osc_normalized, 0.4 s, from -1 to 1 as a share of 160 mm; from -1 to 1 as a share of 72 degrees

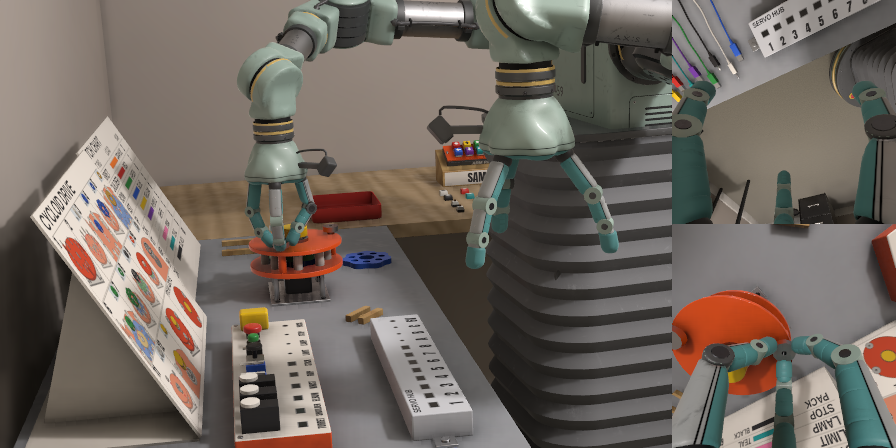R 563 -9 104, 0 0 -100, 96 29 0, 18, tips 0 -17 145, 15 9 145, -15 9 145. L 378 509 209, 0 0 -100, 0 -100 0, 142, tips 0 82 147, 71 -41 147, -71 -41 147. Base. Camera 780 1525 494, -19 -95 -23, -98 21 -6

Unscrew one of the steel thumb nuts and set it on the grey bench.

[0.000, 0.000, 0.031, 0.000, 0.001, -0.024, 0.94, 0.000, -0.073, 0.038, 0.106, 0.055, 0.059, -0.113, 0.066, 0.068, 0.000, 0.000, 0.000, 0.000, 0.000, 0.000, -1.00, 0.000, 0.000, 0.000, 0.000, 0.000, 0.000, 0.000, 0.000, 0.000, 0.000, 0.000, 0.000]
